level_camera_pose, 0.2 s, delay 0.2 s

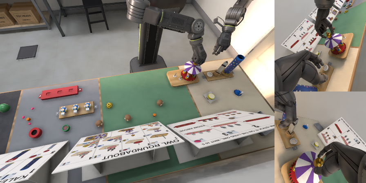R 361 579 533, -1 100 -2, 56 -1 -83, 16, tips 10 19 105, 17 59 105, 6 37 56, -8 35 50, -18 34 45. L 499 576 626, 0 100 0, 29 0 96, 26, tips 13 -20 105, 20 -58 105, 5 -59 105, -9 -34 55, -18 -34 49. Base. Camera 726, 2 87 50, 100 -3 0
R590645383499600498556499417016t500500500i500500500m500500500r500500500l500500500 L625644407500600500529500596026t500500500i500500500m500500500r500500500l500500500 B500500500

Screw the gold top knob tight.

R590645383499600498556499417000t493513500i508488499m500500502r500500501l501501501 L625644407500600500529501596026t499500500r500500499
